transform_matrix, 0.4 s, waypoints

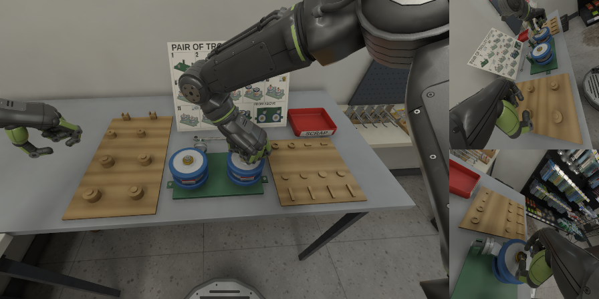R 415 -55 110, 0 0 -100, -33 -94 0, 11, tips 17 28 106, 17 65 107, 6 43 70, -10 42 61, -22 40 56. L 388 370 167, 2 0 -100, -56 83 -1, 13, tips 18 -27 106, 17 -67 107, 6 -44 75, -10 -40 66, -22 -39 59. Base. Head 0 48. Camera 100 3 490, 67 0 -75, 0 -100 0
right matrix: 0.945 -0.327 0.004 0.415 -0.327 -0.945 0.002 -0.055 0.003 -0.004 -1.000 0.110; gripper: 0.011; thumb: 0.017 0.028 0.106; index: 0.017 0.065 0.107; middle: 0.006 0.043 0.070; ring: -0.010 0.042 0.061; little: -0.022 0.040 0.056
left matrix: -0.830 -0.558 0.015 0.388 -0.558 0.830 -0.005 0.370 -0.010 -0.012 -1.000 0.167; gripper: 0.013; thumb: 0.018 -0.027 0.106; index: 0.017 -0.067 0.107; middle: 0.006 -0.044 0.075; ring: -0.010 -0.040 0.066; little: -0.022 -0.039 0.059
base: 0.000 0.000 0.000
head: 0.001 0.839

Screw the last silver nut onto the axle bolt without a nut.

right matrix: 0.993 0.116 0.001 0.416 0.116 -0.993 0.000 -0.056 0.001 0.000 -1.000 0.109; thumb: 0.017 0.029 0.106; index: 0.017 0.066 0.107; middle: 0.006 0.044 0.073; ring: -0.010 0.041 0.064; little: -0.021 0.039 0.059
left matrix: -0.830 -0.558 0.015 0.388 -0.558 0.830 -0.004 0.369 -0.010 -0.012 -1.000 0.167; index: 0.017 -0.066 0.108; middle: 0.007 -0.044 0.074; ring: -0.010 -0.040 0.065; little: -0.022 -0.039 0.060
head: 0.004 0.837
